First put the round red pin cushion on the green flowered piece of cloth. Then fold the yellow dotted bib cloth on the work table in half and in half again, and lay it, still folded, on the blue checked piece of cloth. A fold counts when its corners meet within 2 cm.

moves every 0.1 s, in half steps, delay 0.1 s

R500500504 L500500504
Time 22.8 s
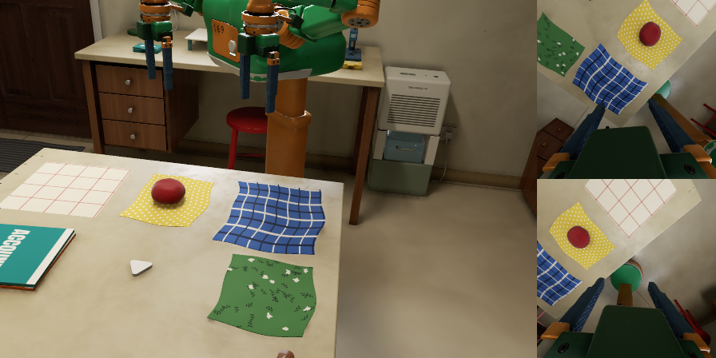C529 R437598529499600500443500582080e420546577 L495594484500600499443501582080e544543495

R500506504 L500506504
R500520502e500520498 L500518502e500520498
R500536502e502536498 L502534502e500536500
R502542502e502542500 L502542502e500544500
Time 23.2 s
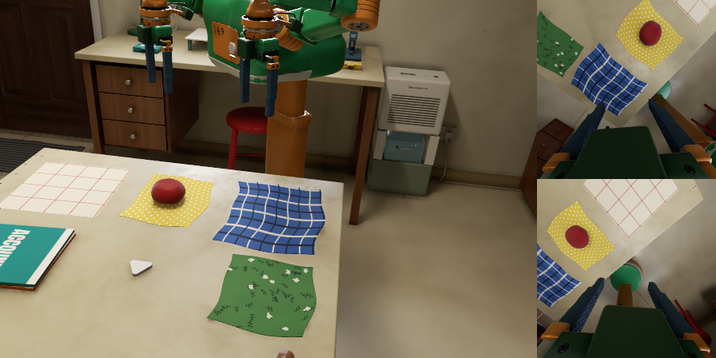C529 R437603529499600500443499582080e420550577 L495598484500600500443501583080e545547494

R502540504e500542500 L500540502e500542500
R500530504e502536500 L500532504e498534500
R500514504
hold
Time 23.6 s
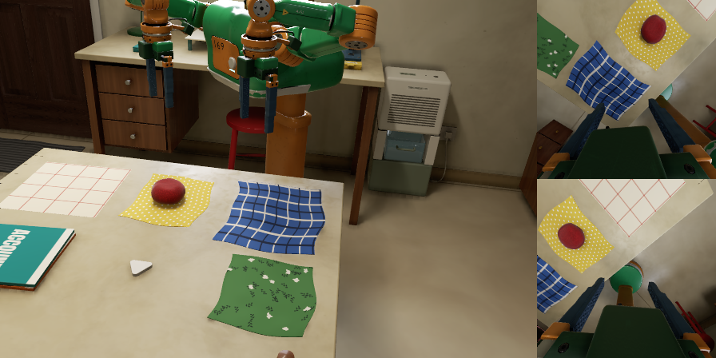C529 R437610529500600500443500582080e420557577 L495605484500600500443501582080e544554495

hold
hold
hold
L500502502
L500504500500498502500
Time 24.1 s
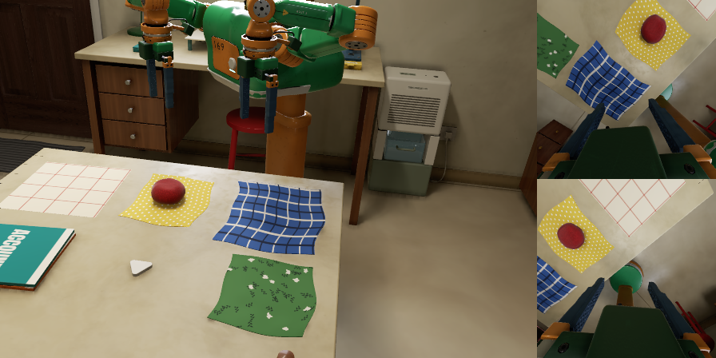C529 R437610529499600500443499582080e420557577 L495605484500600500443501582080e544554495

L498508498500492504500
L494516496502488506500
L490524495503484508500e503530490
L484530495503480510500e505540488
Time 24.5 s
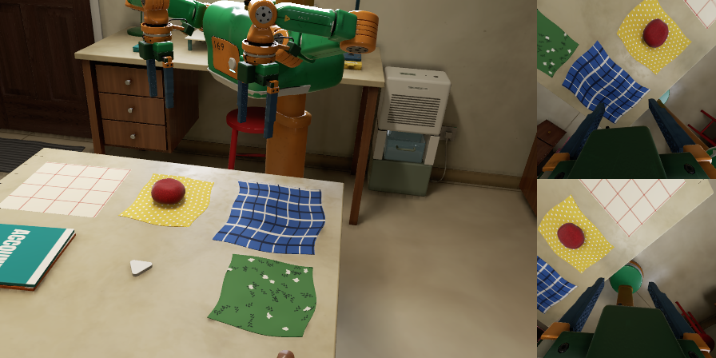C529 R437610529500600500443500582080e420557577 L494609483496600501437497577080e545558493

R500500502 L478536496505480512500e499542486
L468542498505480512500e495548482
L458544503505480512500e485548479
L448544508503482512500e476544476
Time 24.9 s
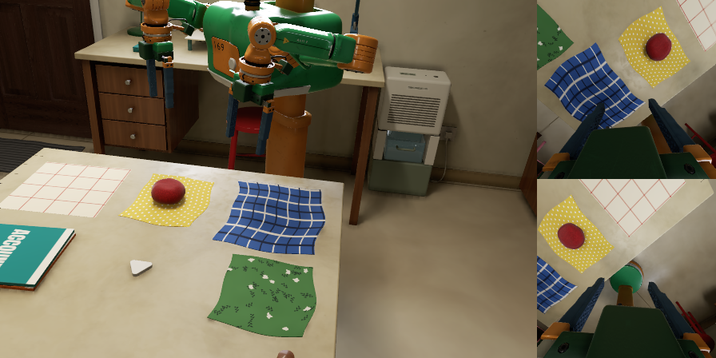C529 R437610529499600500443500582080e420557577 L487618482487599504426488566080e544568490

L439542512501486512500
L433536517499490510500e458538475
Re502498498 L429532521495494508500e450528475
Re502500500 L425526521491498509500e446512478
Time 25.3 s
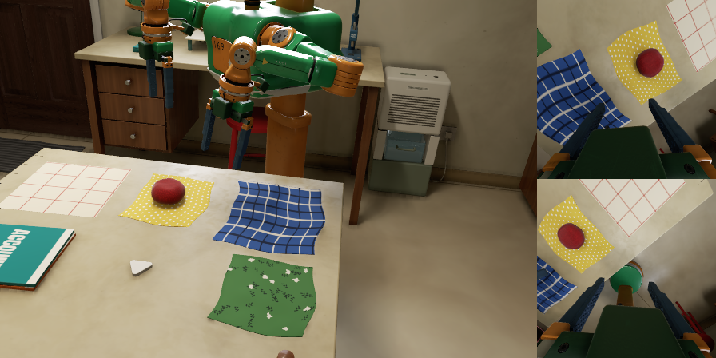C529 R437610529499600500443499582080e420557577 L472627485480598502422483560080e535577484

Re502504498 L425520519487500509500e440502480
L435514517483502509500e443492484
Re500504498 L443508512479502510500e449482490
L450502507476502508500e450476496
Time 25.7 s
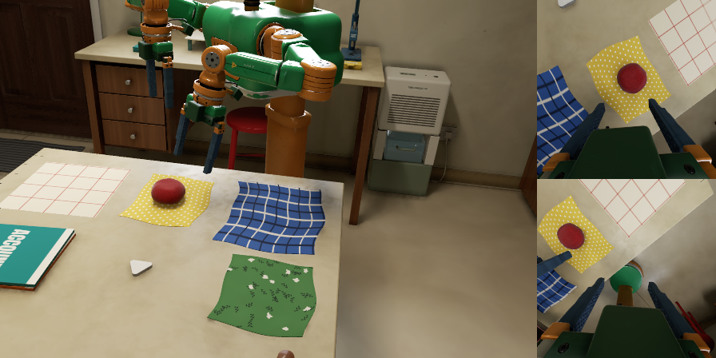C529 R437610529499600500443499582080e420557577 L457631487475596489423487563080e521575480

L460498501476504508500e454470499
L468494494478504508500e468470500
L473492492478502508500e472470502
L479492491480502505500e474470504
